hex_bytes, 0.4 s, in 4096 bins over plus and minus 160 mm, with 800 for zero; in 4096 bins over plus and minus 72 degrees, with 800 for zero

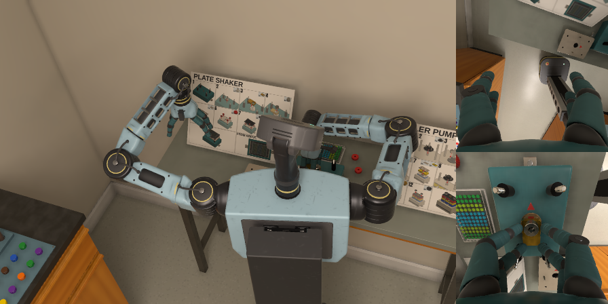R 113 1555 1276, 0 100 0, -39 0 -92, 26, tips 18 -22 131, 19 21 131, -19 17 131, -19 -16 131. L -288 1294 1255, 0 100 0, 99 0 -13, 112, tips 19 66 131, 19 -66 131, -19 -66 131, -19 66 131. Base. Camera 1638, -9 75 66, 99 12 0

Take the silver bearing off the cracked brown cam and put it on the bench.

800800800800800800D718008378028007AA7F48007DF7F280081E7F3800800800800800800000800800800800800800800800800800800800800800800
